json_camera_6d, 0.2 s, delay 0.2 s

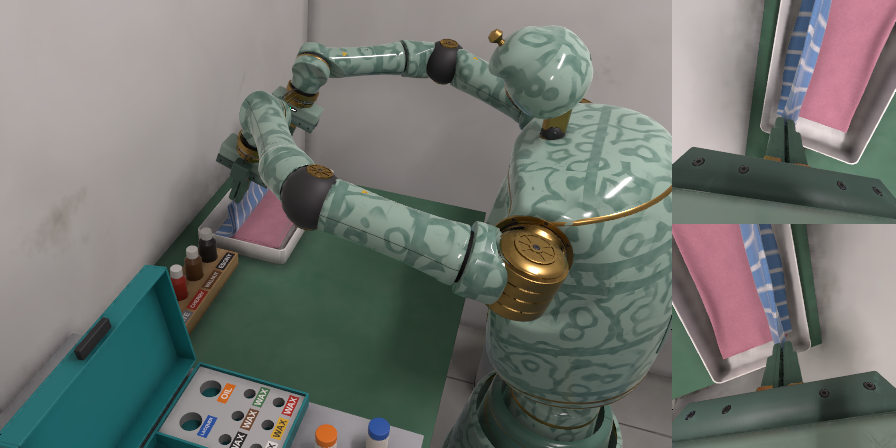R -125 -179 1513, -37 73 58, -88 -47 1, 2. L -198 -59 1343, -34 64 69, 87 48 -2, 2. Base. Camera 869, 5 -80 -60
{"right": {"position": [-0.125, -0.179, 1.513], "rotation": [-0.280, 0.504, -0.817, -0.884, -0.468, 0.015], "gripper": 0.002}, "left": {"position": [-0.198, -0.059, 1.343], "rotation": [0.342, -0.594, 0.728, 0.875, 0.484, -0.016], "gripper": 0.002}, "base": [0.000, 0.000, 0.000]}

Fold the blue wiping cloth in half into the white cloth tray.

{"right": {"position": [-0.080, -0.131, 1.530], "rotation": [-0.292, 0.498, -0.816, -0.932, -0.340, 0.126], "gripper": 0.003}, "left": {"position": [-0.154, -0.009, 1.360], "rotation": [0.333, -0.599, 0.729, 0.925, 0.358, -0.128], "gripper": 0.003}, "base": [0.000, 0.000, 0.000]}
